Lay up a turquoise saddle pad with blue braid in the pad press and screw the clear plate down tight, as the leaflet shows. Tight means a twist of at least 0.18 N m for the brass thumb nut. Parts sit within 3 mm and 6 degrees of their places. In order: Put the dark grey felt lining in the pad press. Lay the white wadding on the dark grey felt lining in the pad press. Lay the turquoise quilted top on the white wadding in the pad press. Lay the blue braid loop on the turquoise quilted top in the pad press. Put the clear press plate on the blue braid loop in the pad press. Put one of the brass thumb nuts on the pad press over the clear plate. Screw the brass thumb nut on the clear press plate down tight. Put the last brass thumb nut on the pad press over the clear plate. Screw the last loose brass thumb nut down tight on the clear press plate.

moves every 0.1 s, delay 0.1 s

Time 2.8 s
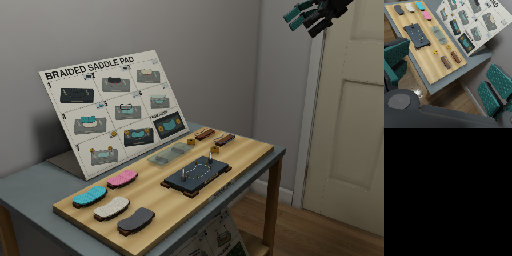C522 R570526490422562490486498599112e560405429

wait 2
R498501500499501500500
R496503501499502501500
R493504502498504502500
R491506503496506503500
R489508503495507504500e506502508
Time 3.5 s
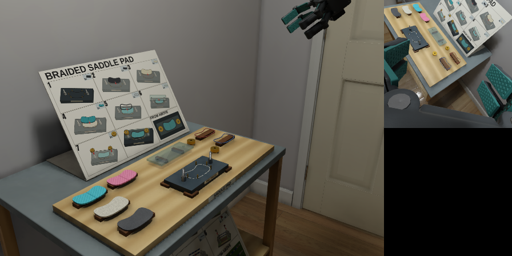C522 R568528491421560492490501600112e560405430

R487510504494509504500e509502509
R484511505493510505500e508503510
R482513505491512506500e508504512
R480514505490513507500e508505513
R480514506489515507500e509506514
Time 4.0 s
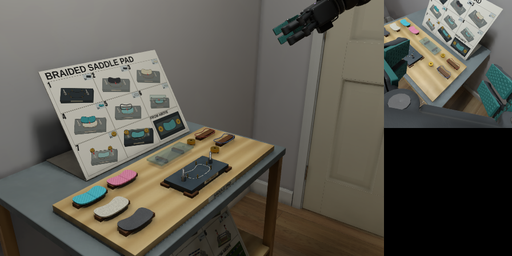C522 R559534493415552499508515599112e564407435

R479515506487516508500e510506515
R477516505485517509500e511507516
R476518505483518509500e512508517
R476518505481520510500
R477518503479521511500
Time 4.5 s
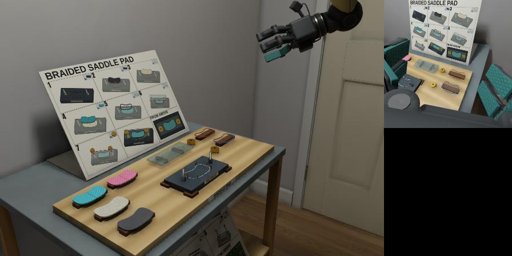C522 R547543497409540514532544584112e569411444

R478519502477521512500
R478519501476522512500
R479520499474522513500
R479520497472523513500
R481520495471523514500e515514519
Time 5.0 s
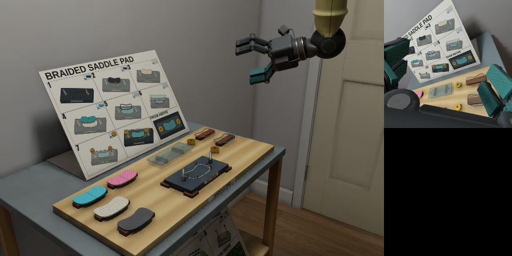C522 R535554497411531534543582539112e577417454

R483521492469523514500e515515519
R484521489468524515500e517516519
R485520488467524515500e517516518
R486519486467523515500e517516518
R487518486468523516500e517516518
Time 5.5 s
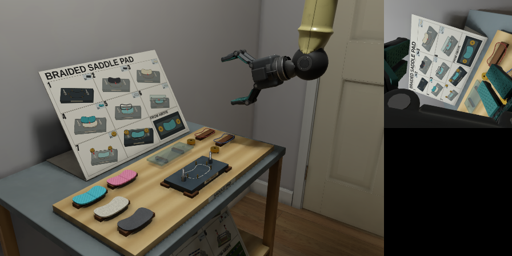C522 R526565493422534553519593469112e586425465

R488517487468524516500e516517516
R488516489468525516500e516516515
R488513492469525516500e516516514
R489511493471525516500e515515513
R489509495472525516500e515515512
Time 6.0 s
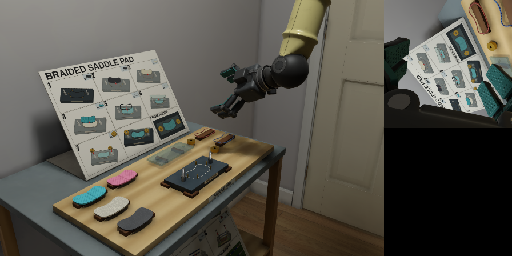C522 R519573487437547562468558425112e595434474

R489508496473526516500e515516511
R489507496473526516500e515516511
R489506494473526516500e514515510
R488504492474526516500e513515509
R488504490475525516500e513516509
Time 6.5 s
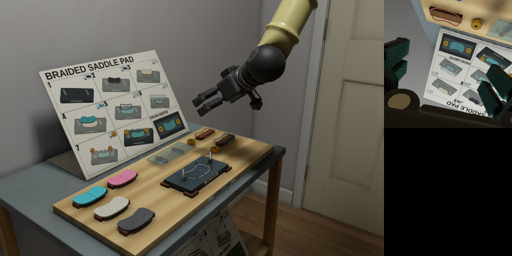C522 R513578484452562562422503437112e603443481

R488502488476524515500
R488500486476524514500
R488498485476524513500e513514507
R488496485477522512500e512511505
R488495484478521512500e512512505
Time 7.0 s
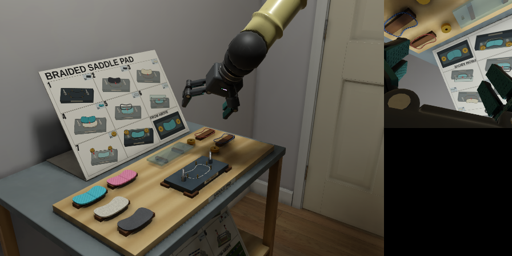C522 R507578478461577551408462487112e609452485

R488494484480520511500
R488493485480519510500
R489491485481517509500
R490490485483516508500
R490490487484514507500
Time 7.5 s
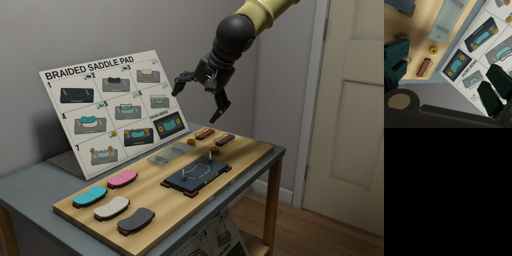C522 R501574469461586534421450536112e615458488

R491491488486513506500
R492492489487512505500
R493492490489510504500
R494493492490508504500
R495493493492506503500
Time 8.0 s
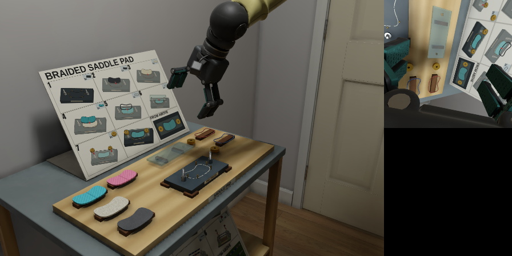C522 R497570464460589523436455562112e618462489

R497495494494505502500e505507502
R498496496496503502500
R498498498498502501500
R499499499
hold
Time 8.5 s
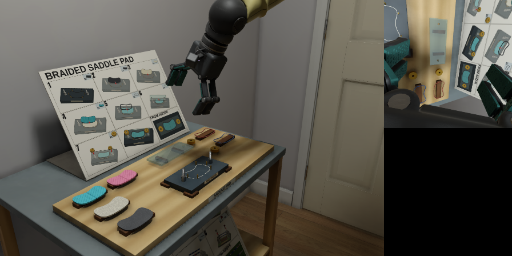C522 R495568462458589518444459572112e620465490

hold
hold
R496503486497498500460
R490507472494496499460
R485510460492494497460
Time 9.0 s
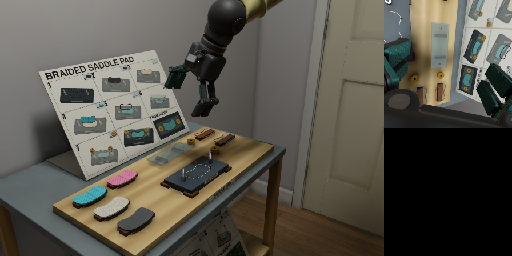C522 R494569458458590514442462572102e619464490

R483511452490493497468
R482512448488492497500
R482512448488492498500
R481513447488492498500
R481513447487492497500e456505497
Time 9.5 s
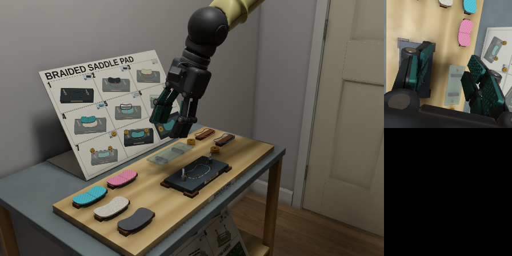C522 R485575433463593493432478570060e597458488

R482513447487493497500e457510497
R483514448488493498500
R482517449489493498500
R482520450491494498500
R485524456493496499500
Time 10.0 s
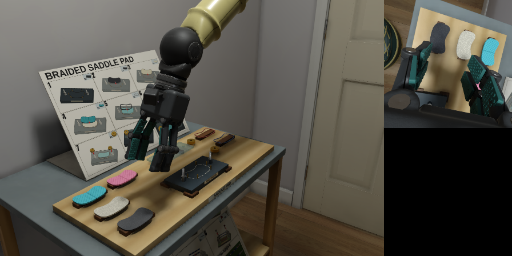C522 R475583405471591470423496563060e572462485

R488526464495497500500
R492524473
R494519481
R496510490
hold
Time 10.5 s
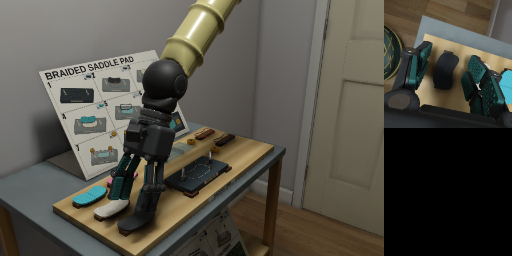C522 R470594391473589464420500561060e551467478

hold
hold
R499508499
R498516499
R498519500
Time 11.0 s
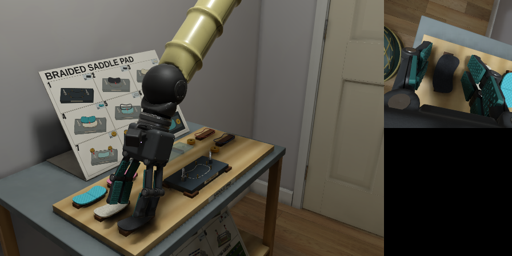C522 R470596390472589464420500561060e549468478

R499515500
R500508500
hold
hold
R500500500500500500474
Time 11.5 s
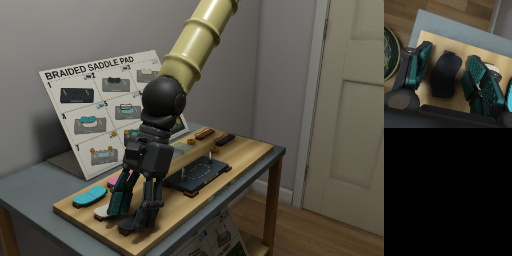C522 R469603390472589464420500561060e545472477

hold
hold
hold
R500497500
R500486500
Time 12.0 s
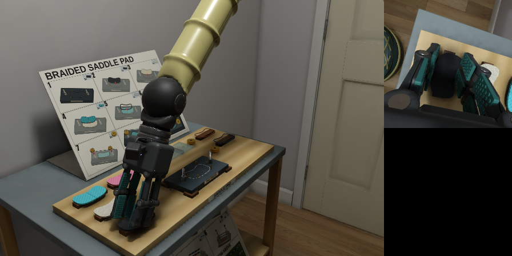C522 R469603390472589464420500560037e545472477

R501474501
R508468510
R516470522
R523482534
R529494542
